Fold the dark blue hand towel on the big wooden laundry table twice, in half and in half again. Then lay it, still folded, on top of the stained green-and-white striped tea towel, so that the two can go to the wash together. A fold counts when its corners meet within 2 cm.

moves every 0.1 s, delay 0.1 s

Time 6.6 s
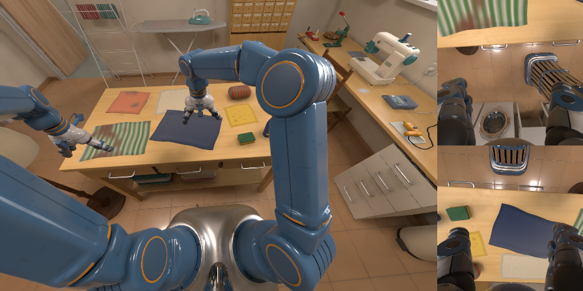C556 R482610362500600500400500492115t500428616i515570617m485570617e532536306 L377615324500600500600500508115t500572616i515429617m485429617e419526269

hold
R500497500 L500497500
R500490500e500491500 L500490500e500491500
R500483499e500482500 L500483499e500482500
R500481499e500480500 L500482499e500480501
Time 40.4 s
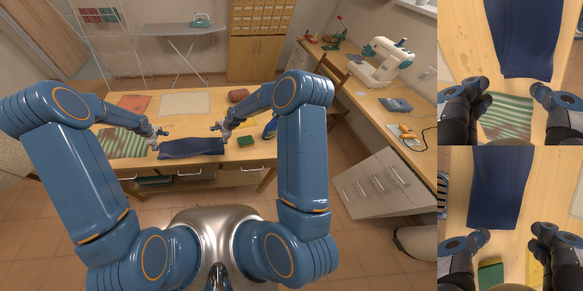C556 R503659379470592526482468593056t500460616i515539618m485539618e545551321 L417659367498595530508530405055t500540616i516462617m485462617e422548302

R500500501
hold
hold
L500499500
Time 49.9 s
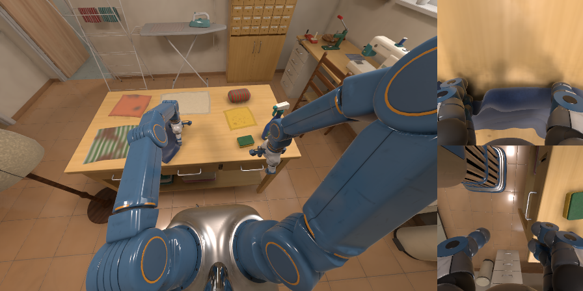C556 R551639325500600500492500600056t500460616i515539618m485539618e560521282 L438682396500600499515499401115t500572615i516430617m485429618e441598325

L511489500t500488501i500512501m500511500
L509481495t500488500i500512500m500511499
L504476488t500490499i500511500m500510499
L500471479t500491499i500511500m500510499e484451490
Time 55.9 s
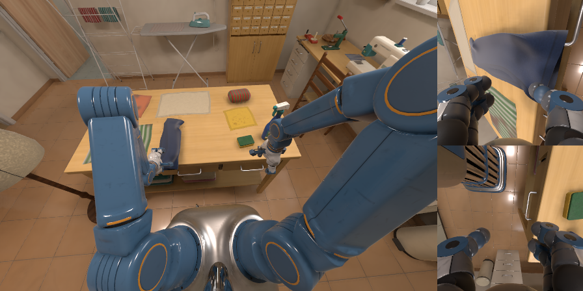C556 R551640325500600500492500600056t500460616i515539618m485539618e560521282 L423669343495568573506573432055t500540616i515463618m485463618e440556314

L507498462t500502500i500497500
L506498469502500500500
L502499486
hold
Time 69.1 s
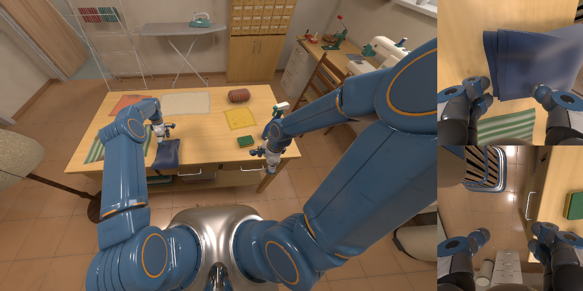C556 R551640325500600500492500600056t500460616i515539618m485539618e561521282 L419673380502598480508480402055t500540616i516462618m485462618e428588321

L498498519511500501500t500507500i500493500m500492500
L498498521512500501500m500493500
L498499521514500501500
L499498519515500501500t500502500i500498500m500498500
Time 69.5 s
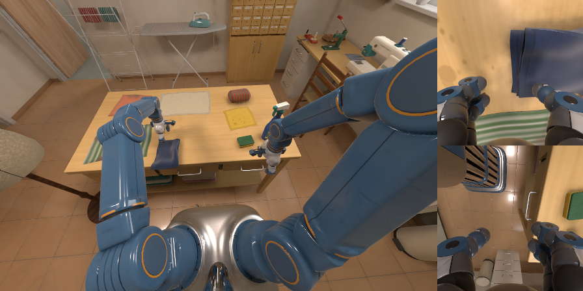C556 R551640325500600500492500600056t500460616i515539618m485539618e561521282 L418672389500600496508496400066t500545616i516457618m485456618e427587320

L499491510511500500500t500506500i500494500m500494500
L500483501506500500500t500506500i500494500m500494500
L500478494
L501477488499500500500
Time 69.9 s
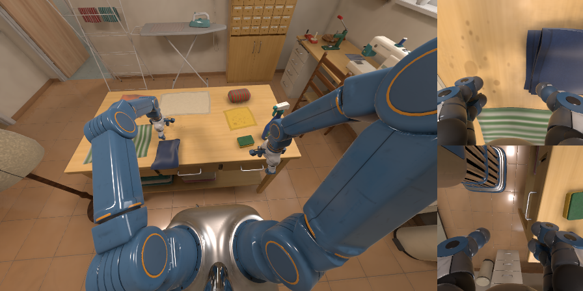C556 R551640325500600500492500600056t500460616i515539618m485539618e561521282 L418667392500599510508510401076t500550616i516452618m485452618e425579318

L501480480498500500500
L502484472497500500500
L502486465497500500500
L503488463497500499500e491470480
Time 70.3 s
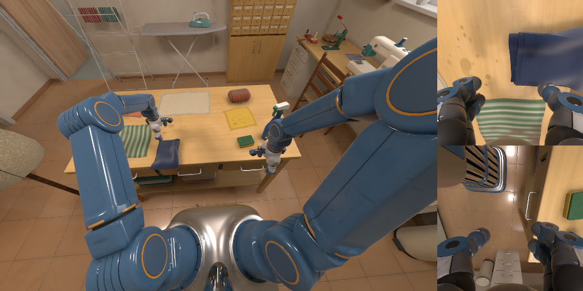C556 R551640325500600500492500600056t500460616i515539618m485539618e561521282 L418659382499600507508507401079t500552616i516450618m485450618e423566313

L502492476e493483487
L501497492499500500500e498495496
hold
hold
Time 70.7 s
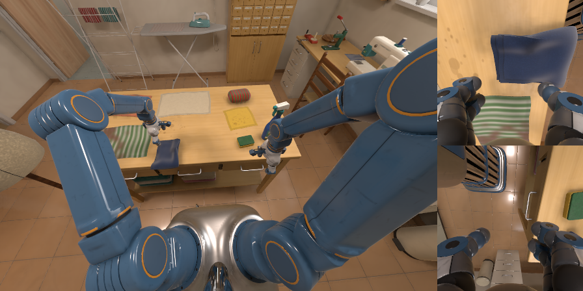C556 R551639325500600500492500600056t500460616i515539618m485539618e561521282 L419656374500600505508505400079t500552616i516450618m485450618e421557307

L501501496500493500500t500497500i500502500m500502500
L502501492500485500500t500492500i500508500m500508500
L504501492500482499500t500488500i500511500m500512500
L504502493500483499500t500489500i500511500m500512500
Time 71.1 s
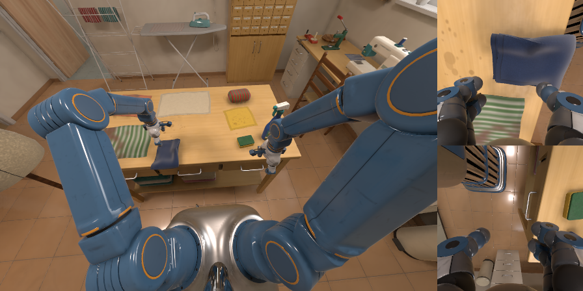C556 R551639325500600500492500600056t500460616i515539618m485539618e561521282 L420657372499600505523505403071t500548616i516454618m485453618e422556308

L503503492499483500500t500498500i500502500m500502500
L503503492499482500500t500494499i500505499m500505499
L503503493500482500500t500499500i500501500m500501500
L503503493500483500500t500495499i500504499m500504499
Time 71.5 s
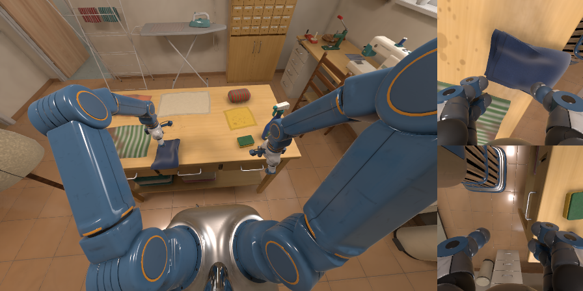C556 R551639325500600500492500600056t500460616i515539618m485539618e561521282 L421658369499600504548504413056t500540616i516461617m485461617e425554307

L503504493500483499500t500499500i500502500m500502500
L503505493500483499500t500497500i500503500m500503500
L503505494499483500500t500493499i500506499m500506499
L502505494499483500500t500501500i500501500m500501500
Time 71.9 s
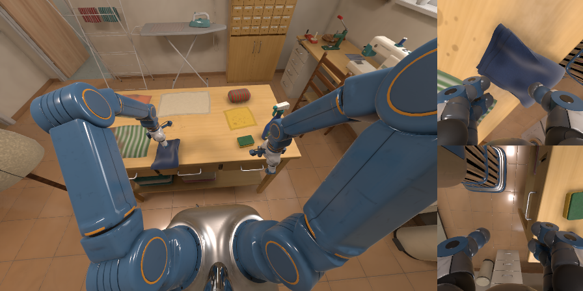C556 R551639325500600500492500600056t500460616i515539618m485539618e561521282 L423660366498600503572504431049t500536616i516464617m485464617e428552308

L503505494500483500500t500502500m500499500
L502505494500483500500
L502505495500483499500
L502506495500482499500
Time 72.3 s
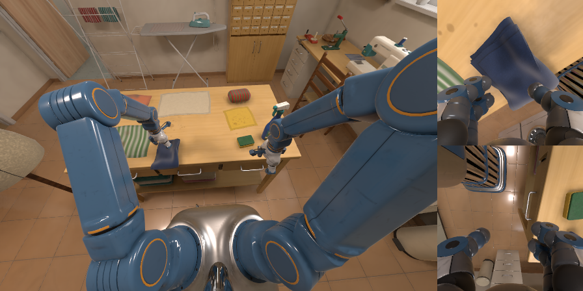C556 R551639325500600500492500600056t500460616i515539618m485539618e561521282 L424663363498600502586503449050t500537615i516464617m485464617e430552309

L502506496500482500500
L502506497499483500500
L501507496499483500500
L501507497500483500500
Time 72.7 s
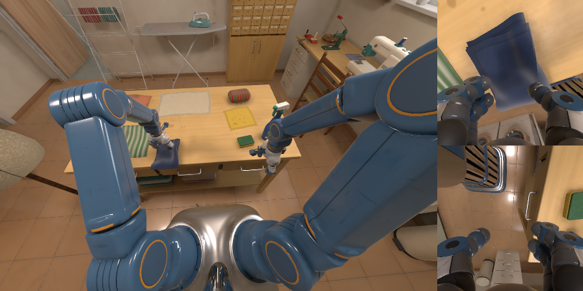C556 R551639325500600500492500600056t500460616i515539618m485539618e561521282 L424666362498600501597502475051t500538615i516464617m485464617e433553310

L502507497500483499500
L501507497500483499500
L501508498500486500500
L500509499500489500500
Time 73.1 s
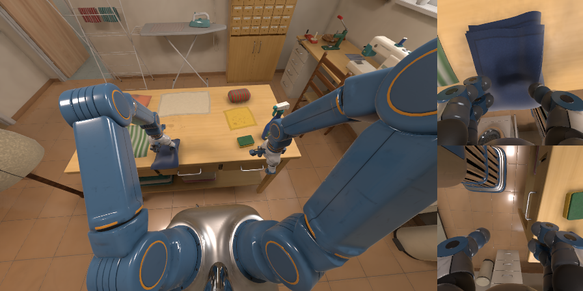C556 R551639325500600500492500600056t500460616i515539618m485539618e561521282 L425669361499600500600501500051t500538615i516464617m485464617e435554312

L500511500500494500500
L500514499
L500515499
L501515500500500500500
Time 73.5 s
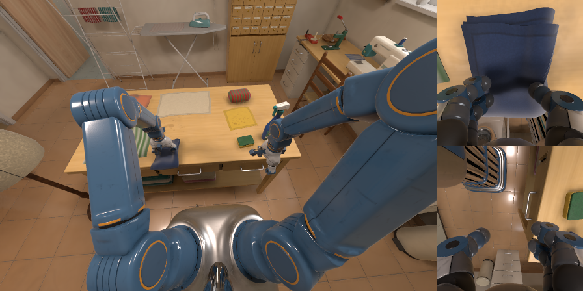C556 R551639325500600500492500600056t500460616i515539618m485539618e561521282 L425675360498600500600502508051t500538615i516464617m485464617e436558314

L501509500
hold
Li500499500
hold
hold
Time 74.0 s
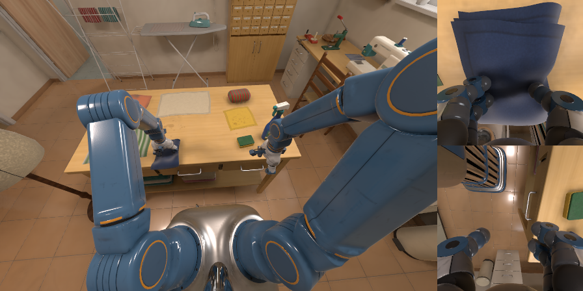C556 R551639325500600500492500600056t500460616i515539618m485539618e561521282 L425678361498600500600502508052t500538615i515464617m485464617e436561316

L499501500t500500501
L499502499
L500502499
hold
L500502500
Lm500500501
hold
Li499499501
hold
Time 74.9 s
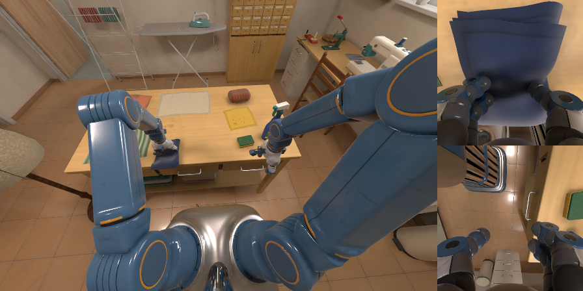C556 R551639325500600500492500600056t500460616i515539618m485539618e561521282 L425678361499600500600501508052t500538616i515463617m485464618e436561316

hold
L500502503500504500500
L502502509500511500500t500501500
L503502515500516500500i501500500
L504502517500518500500m501499500
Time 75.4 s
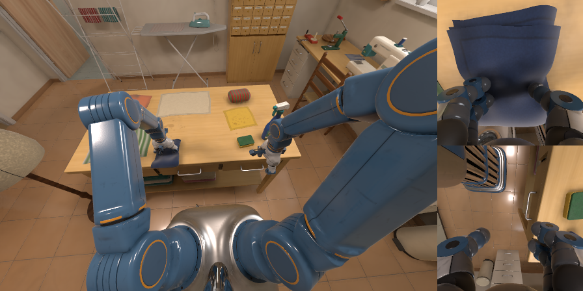C556 R551639325500600500492500600056t500460616i515539618m485539618e561521282 L426678363499600500600501497052t500538616i513463618m484464618e436562317

L504502516500518500500i502500500
L504502515500518500500t500501499m502499499
L504502514500518500500i503500500
L504502513501518500500
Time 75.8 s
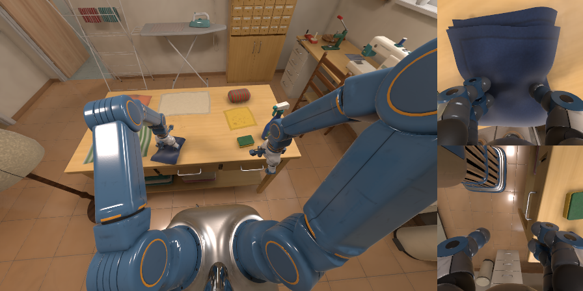C556 R551639325500600500492500600056t500460616i515539618m485539618e561521282 L427678370499600500595501468052t500538615i514463618m484464617e435567318

L503502511501518500500
L502502509500519500500
L502502507500519500500t500500501
L501502504500518500500t500499500i501502499m500500501
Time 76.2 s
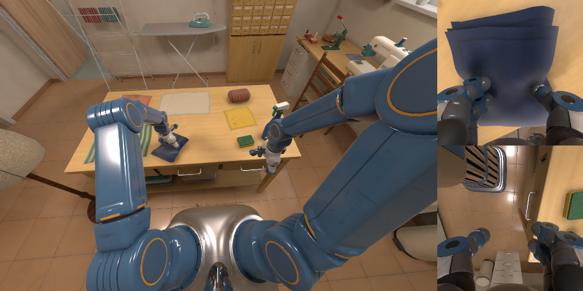C556 R551639325500600500492500600056t500460616i515539618m485539618e561521282 L428678374499600501584501446053t500539615i515463618m485464617e434569319

L500502502500518500500t500496500i501504499m500502500
L500503500500518500500t500494499i501506499m500504500
L500503500500518500500
L500502500500519500500t500497500
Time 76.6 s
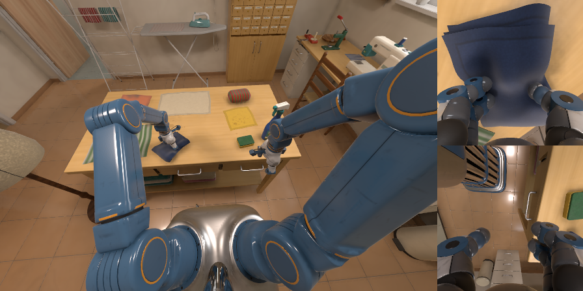C556 R551639325500600500492500600056t500460616i515539618m485539618e561521282 L428679375499600501567502426047t500536615i515466617m484467617e432570319

L500502499500519500500
L500502499500518500500
L500503499500518500500i501502500
L500503499499519500500t500500501
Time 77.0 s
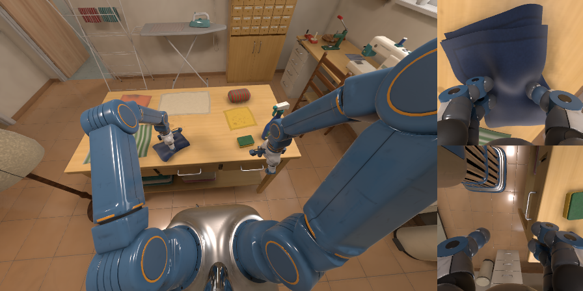C556 R551639325500600500492500600056t500460616i515539618m485539618e561521282 L428679375499600502544502410043t500534615i515468617m484469616e430571318

L500502499499519500500t500501501i501501501m501499501
L500503499500518500500
L500503499500518500500i501501500
L500503499499519500500
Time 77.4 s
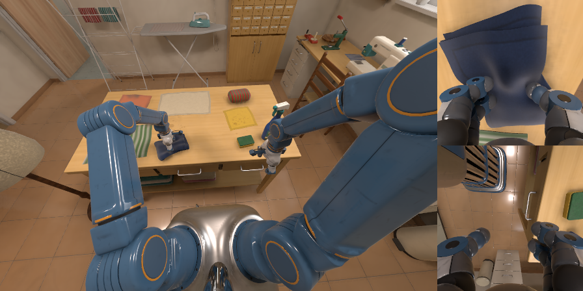C556 R551639325500600500492500600056t500460616i515539618m485539618e561521282 L428679375500600502519502402044t500535616i514468618m484469617e427571317

L500503499499519500500
L500503499500518500500
L500503499500519500500
L499503499500519500500
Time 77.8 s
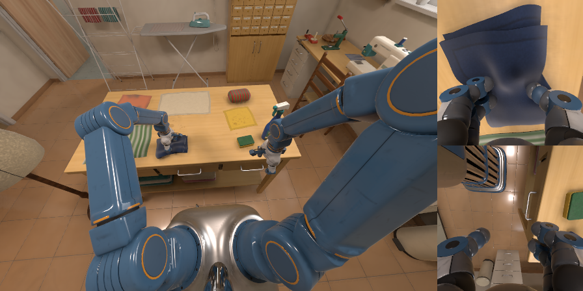C556 R551639325500600500492500600056t500460616i515539618m485539618e561521282 L429679375500600502492502400044t500535616i514468617m484469617e425572317

L499503499499519500500
L499503498499518500500
L500503498500518500500
L500503498500519500500
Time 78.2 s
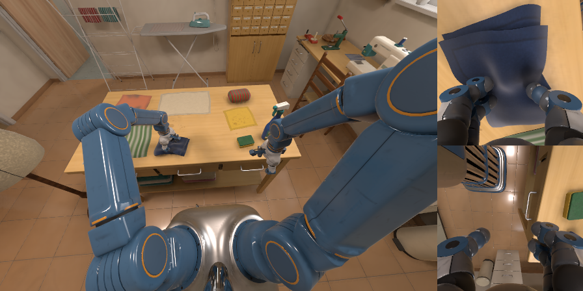C556 R551639325500600500492500600056t500460616i515539618m485539618e561521282 L428679375501600501462501407044t500535616i514468617m484469617e423573316

L499503498500519500500
L499503497499518500500
L499503497499519500500
L499503498500519500500
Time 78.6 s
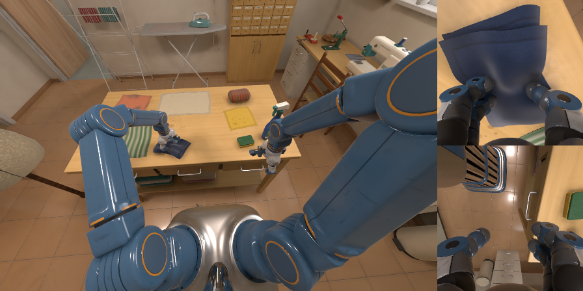C556 R551639325500600500492500600056t500460616i515539618m485539618e561521282 L428679374501600501441501419044t500535616i514468617m484469617e421574315

L499503497500518500500
L499503497499518500500
L498503497499519500500
L498503497500519500500
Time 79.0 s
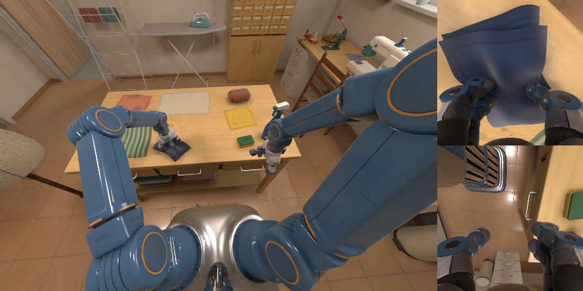C556 R551639325500600500492500600056t500460616i515539618m485539618e561521282 L428679374501600500422501438043t500534616i514468617m484469617e419574315

L498503496500519500500
L498503496500518500500
L498503496499517500500
L497503494499516500500
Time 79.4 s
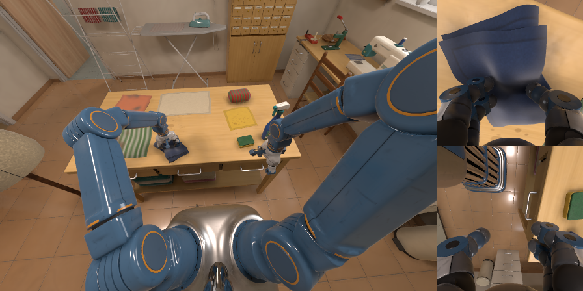C556 R551639325500600500492500600056t500460616i515539618m485539618e561521282 L427679373502600501408502461043t500534616i514468617m484469617e417575314

L496503492500514500500
L494503489500512500500
L493503486499512501500t500501500
L492503484499512501500
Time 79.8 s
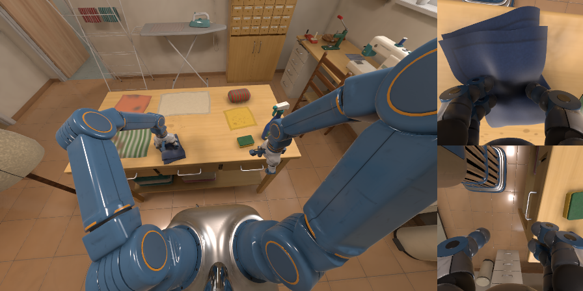C556 R551639325500600500492500600056t500460616i515539618m485539618e561521282 L426679369502600500402502480043t500534616i514468617m484468617e414574312

L491503483499511500500m501500500
L490503481499511500500
L490503480499511500500
L490503480499511500500
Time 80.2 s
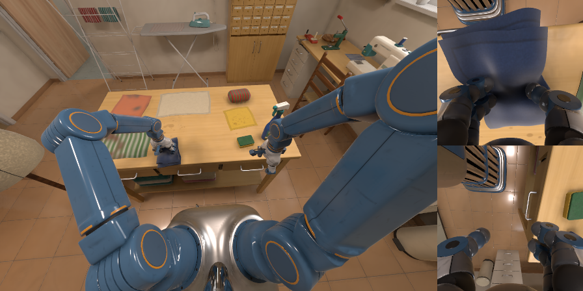C556 R551639325500600500492500600056t500460616i515539618m485539618e561521282 L423679363501600500400501497043t500534615i514468617m484468617e411571308

L492503484499509500500
hold
L498503496i501501500
hold
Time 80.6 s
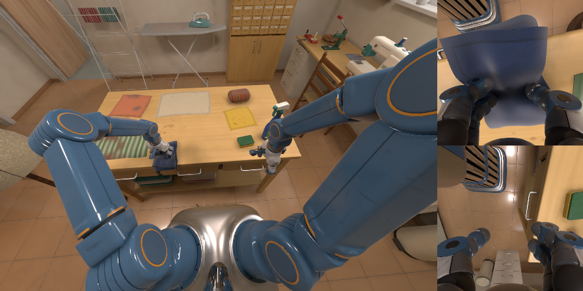C556 R551639325500600500492500600056t500460616i515539618m485539618e561521282 L420679358502600500400502507043t500534615i514468617m484468617e408569305

hold
hold
hold
hold
L499491499
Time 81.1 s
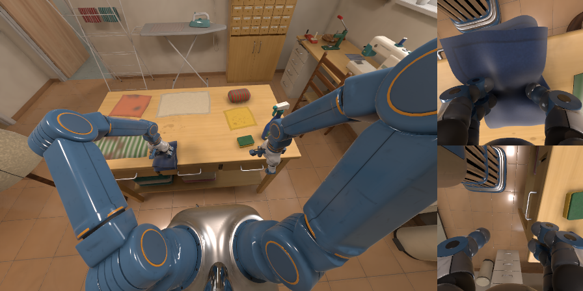C556 R551639325500600500492500600056t500460616i515539618m485539618e561521282 L420679358502600500400502507043t500534615i514468617m484468617e407569305

L499482498
L500482498501498499500t500504501i501497501m501496501
L500485498502495498500t500511501i500489501m500489501
L500489498503490496500t500514500i500484500m500484500
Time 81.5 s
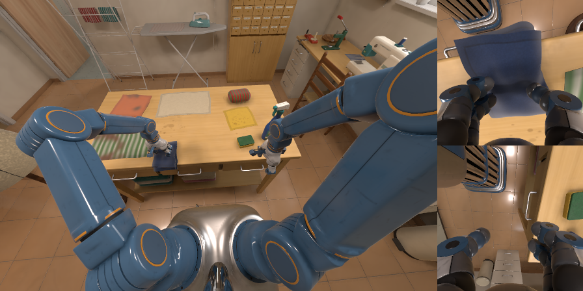C556 R551639325500600500492500600056t500460616i515539618m485539618e561521282 L420672358502600500400502504046t500536616i515467617m485467617e407565303

L501493497504486494500t500512500i500486500
L501494496504484493500
L501495495504484493500
L501495495504485493500
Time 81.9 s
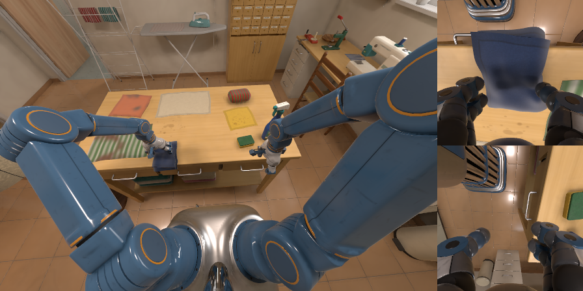C556 R551639325500600500492500600056t500460616i515539618m485539618e561521282 L421669356510599507402512483073t500549616i515453618m485453617e405561299

L501495494505485493500
L501495493505484493500m500499500
L502496492504484493500
L502496492504484493500
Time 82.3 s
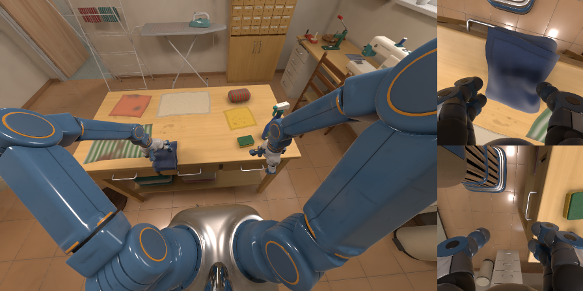C556 R551639325500600500492500600056t500460616i515539618m485539618e561521282 L421667353518597518411523462075t500549616i515452618m485452617e402557293

L502496492505485493500
L502497492505485493500
L502497491504484494500
L503497490504484494500
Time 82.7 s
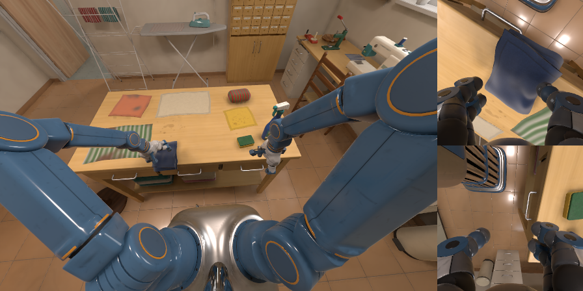C556 R551639325500600500492500600056t500460616i515539618m485539618e561521282 L422666350522593529425535444075t500549616i515452618m485452617e400554288

L503497490504485493500
L503497489505485493500
L503497488505484493500
L503498488504484493500
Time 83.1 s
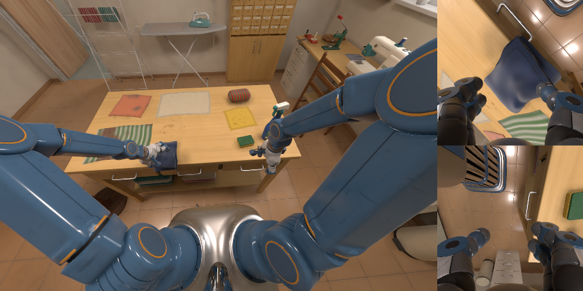C556 R551639325500600500492500600056t500460616i515539618m485539618e561521282 L424664345523588541445546431075t500549616i515452618m485452617e400551284

L504498488504485493500
L504498488505485493500
L504498487505485494500
L504499486504484494500
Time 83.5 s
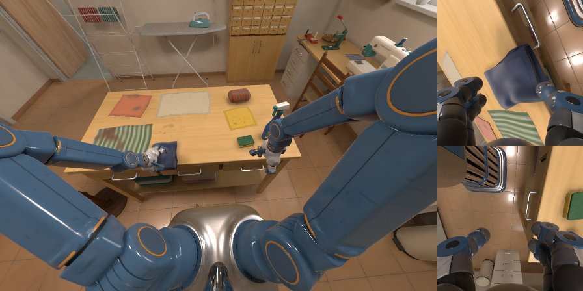C556 R551639325500600500492500600056t500460616i515539618m485539618e561521282 L425664340521583552468556424075t500549616i515452618m485452617e399549281

L504499486504484493500
L504499486505485493500
L504499486504486494500
L503500491502491496500
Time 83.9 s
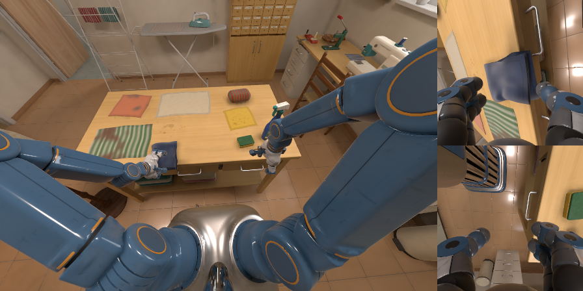C556 R551639325500600500492500600056t500460616i515539618m485539618e561521282 L427663334515577562493563423075t500549616i515452618m485452617e397550279

hold
hold
hold
L502516495507498501500t500499500i500502500m500502500
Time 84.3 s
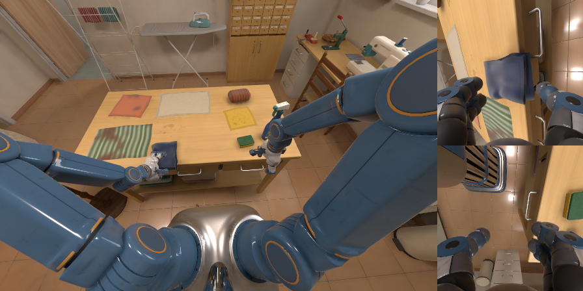C556 R551639325500600500492500600056t500460616i515539618m485539618e561521282 L427663332513576564498564423075t500549616i515452618m485452617e396551279

L505532490514495502500t500498500m500503500
L505536490517493503500t500499500m500501500
L504532492517493503500t500496500i500502500m500503500
L504529494517494503500t500499500i500500499m501500500
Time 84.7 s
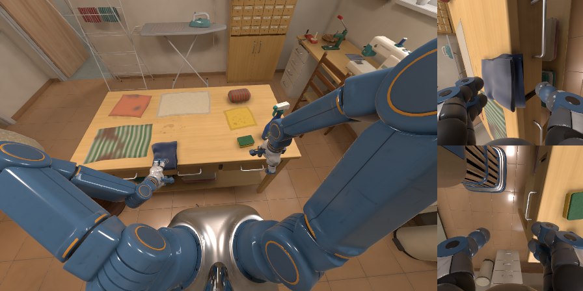C556 R551639325500600500492500600056t500460616i515539618m485539618e561521282 L429676329506562578501578438072t500548616i515453618m485453617e388571284

L504525495517494503500m500499500
L503520497516493502500t500501500m500499500
L502516499515494502500
L501509507509496502500
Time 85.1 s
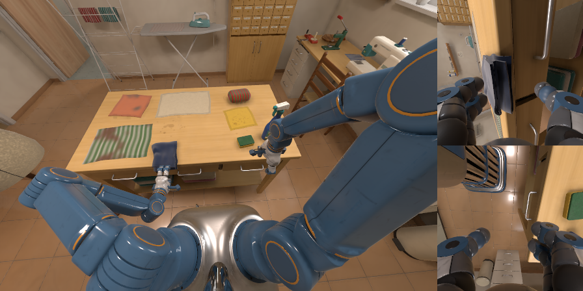C556 R551639325500600500492500600056t500460616i515539618m485539618e561521282 L431687327494539592503592462071t500547616i515454617m485453617e384608283

L500504517
L498502526
L498501529
L498500524
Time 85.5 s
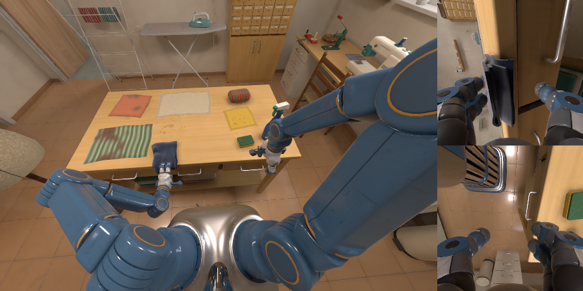C556 R551639325500600500492500600056t500460616i515539618m485539618e561521282 L430688336493536593503593464072t500548616i515453617m485453617e385609286

L499500516
L499500508
hold
hold
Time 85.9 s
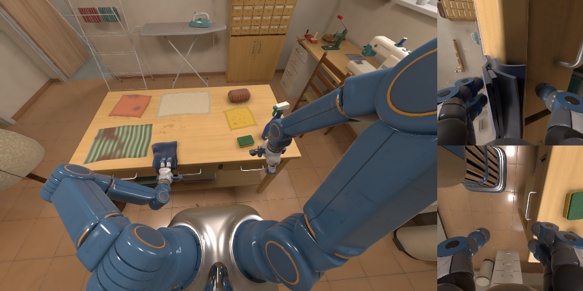C556 R551639325500600500492500600056t500460616i515539618m485539618e561521282 L430689342493536593503593464072t500548616i515453617m485453617e387607289

Lt500498500i500503501m500503500
Lt500496500i500505501m500505500
L500499499t500495499i500505500m500505500
Lt500495500i500505500m500505500
Lt500495500i500505500m500505500
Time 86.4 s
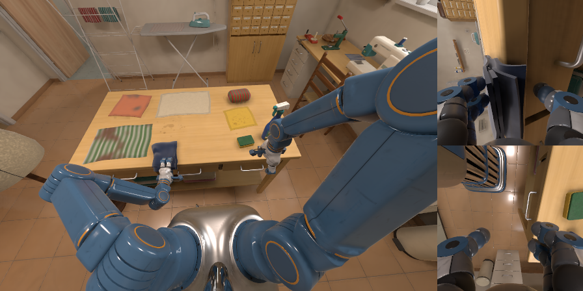C556 R551639325500600500492500600056t500460616i515539618m485539618e561521282 L430688342493536593503593464064t500544616i515457617m485457617e387607289

Lt500495500i500505500m500505500
Lt500495500i500505500m500505500
Lt500495500i500505500m500505500
Lt500495500i500505500m500505500
